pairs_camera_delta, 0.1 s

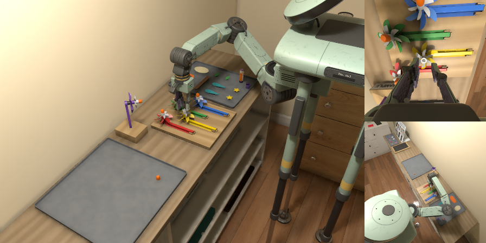R 7 -71 1517, 5 76 65, 82 34 -46, 28. Base. Camera 1041, -5 -76 -65

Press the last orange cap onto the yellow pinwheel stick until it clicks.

position x=-11 y=+25 z=-37 rotation rx=+0.0 ry=+0.0 rz=-0.2 | base forward=+0 left=+0 turn_left=+0.0
